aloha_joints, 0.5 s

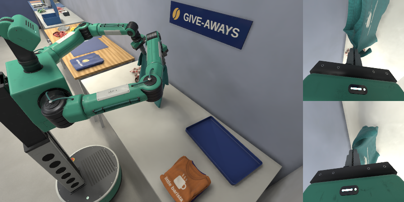R joints 100 28 -84 80 -104 86 -38, 757 -139 414, 43 0 -90, -90 0 -43, 2. L joints 103 22 -90 78 79 -83 -33, 751 85 412, 43 1 -90, -90 0 -43, 2. Torso joints 707. Base. Camera 112 -840 950, 44 58 -69, 79 -61 0
[1.802, 0.383, -1.575, 1.369, 1.380, -1.454, -0.574, 0.02, 1.738, 0.482, -1.470, 1.398, -1.816, 1.496, -0.655, 0.02, 0.707, 0.000, 0.000, 0.000]

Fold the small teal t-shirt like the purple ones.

[1.804, 0.242, -1.577, 0.998, 1.406, -1.411, -0.793, 0.00, 1.755, 0.337, -1.463, 1.039, -1.804, 1.450, -0.873, 0.04, 0.706, 0.000, 0.000, 0.000]
